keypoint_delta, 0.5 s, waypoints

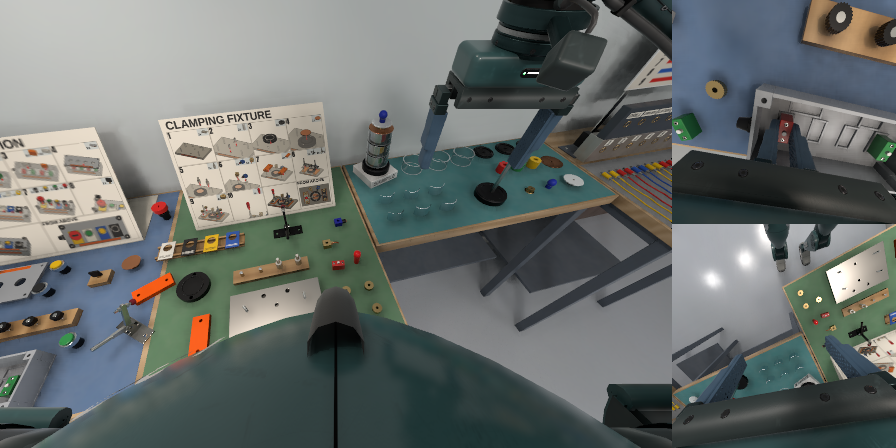R 176 190 271, 0 100 0, -100 0 0, 110. L -749 541 32, 0 100 0, 98 0 22, 15. Base. Head 0 50. Camera 1430, 0 77 64, 100 0 0

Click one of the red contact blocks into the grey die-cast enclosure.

R499500500500500501500500501 L503503501486500497515500503 B500500500 E499500
